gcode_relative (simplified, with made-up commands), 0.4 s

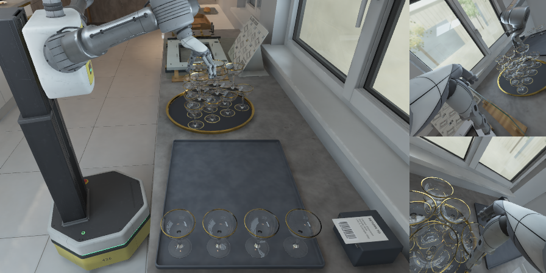R 568 -165 239, 0 0 -100, 64 -77 0, 104, tips 9 -10 133, 25 113 135, 6 112 136, -11 113 131. L 517 348 384, 23 -21 -95, -71 63 -31, 104, tips 9 10 133, 25 -112 135, 6 -113 135, -11 -113 131. Base. Camera 227 -1237 704, 26 77 -58, 95 -32 0

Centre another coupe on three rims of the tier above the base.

T1 G91 G1 X0.0 Y1.0 Z19.2
